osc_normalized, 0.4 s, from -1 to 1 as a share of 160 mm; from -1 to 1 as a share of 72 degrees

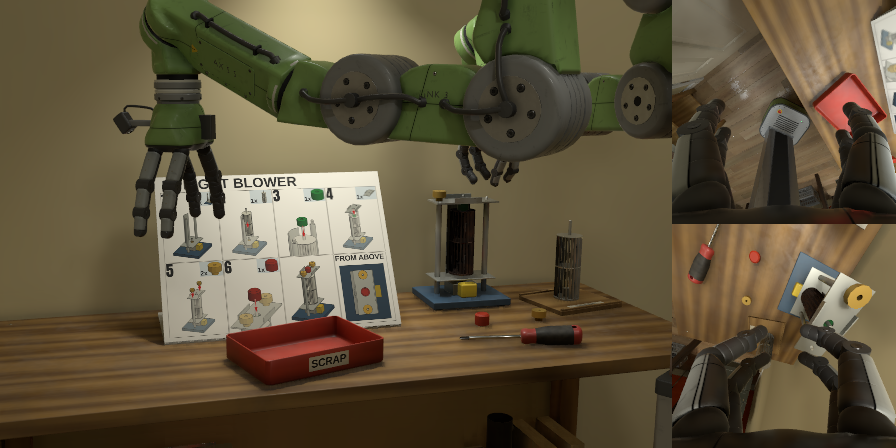R 499 -416 1110, -3 -15 -99, 99 -14 -1, 35, tips 18 -25 146, 18 26 146, -18 25 146, -18 -25 147. L 516 280 1113, 0 0 -100, 45 -89 0, 126, tips 18 74 147, 18 -74 147, -18 -74 147, -18 74 147. Base. Camera -372 916 1298, 68 -71 -18, -72 -69 0

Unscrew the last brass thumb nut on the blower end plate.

[0.386, 0.103, 0.062, 0.000, 0.000, -0.488, 0.44, 0.000, 0.000, 0.000, 0.000, 0.000, 0.000, 0.000, 0.000, 0.000, 0.000, 0.000, 0.000, 0.002, 0.000, -0.001, 0.000, 0.000, 0.000, -1.00, 0.000, 0.000, 0.000, 0.000, 0.000, 0.000, 0.000, 0.000, 0.000, 0.000, 0.000, 0.000, 0.000, 0.000, 0.000]
